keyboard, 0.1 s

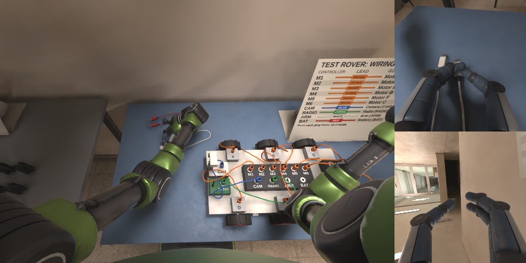R 759 430 264, 93 19 31, -33 6 94, 20, tips 0 -19 145, 12 18 146, -12 18 147. L -158 816 402, -57 64 -52, -44 29 85, 0, tips 0 10 144, 12 1 142, -12 -16 147. Base. Head -1 60. Camera 1647, 0 87 50, 100 0 0

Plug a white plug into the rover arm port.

R> x1 L> r7 x1
